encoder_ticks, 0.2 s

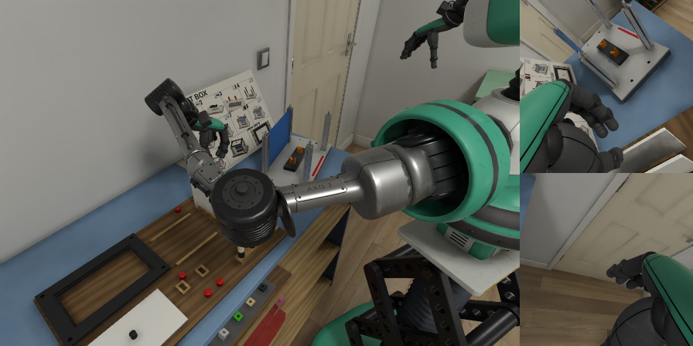R joints -1 116 23 116 100 -64 37, 450 -305 1250, -1 0 -100, 100 0 -1, 96, tips 15 -12 123, 21 106 124, 4 106 125, -13 107 122, -28 104 102. L joints 55 77 -40 82 114 -88 -66, 449 428 1107, -1 0 -100, -36 93 0, 18, tips 15 -31 124, 23 -64 126, 6 -63 126, -10 -40 66, -22 -39 59. Torso joints 347. Base. Camera -195 637 1554, 70 -38 -60, -48 -88 -1
2036,3369,2307,3368,3189,1321,2474,96,15,-12,123,21,106,124,4,106,125,-13,107,122,-28,104,102,2674,2924,1596,2976,3350,1048,1300,18,15,-31,124,23,-64,126,6,-63,126,-10,-40,66,-22,-39,59,347,0,0,2048

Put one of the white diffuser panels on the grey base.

2049,3361,2303,3377,3185,1314,2477,96,15,-12,123,21,106,124,4,106,125,-13,107,122,-28,104,102,2668,2936,1598,2987,3358,1054,1300,18,15,-30,125,23,-64,126,6,-63,126,-10,-41,66,-21,-39,60,347,17,0,2048
